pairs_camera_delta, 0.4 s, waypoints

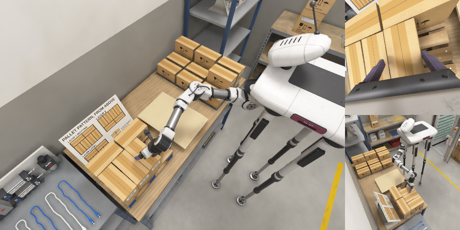R -162 206 1076, -52 34 78, 60 -51 62, 100. Base. Camera 2081, 0 -56 -83

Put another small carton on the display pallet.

position x=+1 y=-8 z=-8 rotation rx=+0.3 ry=+0.2 rz=-0.2 grip=-1 | base forward=+0 left=+0 turn_left=+0.0
